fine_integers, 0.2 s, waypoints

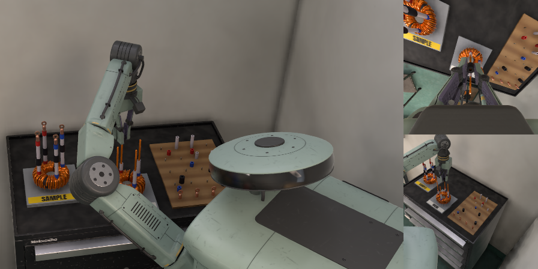R 663 -192 177, 0 0 -100, -32 -95 0, 13. Base. Camera -288 1022 1244, 41 -72 -56, -83 -56 10
66303,-19166,17735,30994,-5129,58,1344,0,0,0

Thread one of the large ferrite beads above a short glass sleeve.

66430,-19166,14898,30961,-5347,-64,0,-23,-35,4
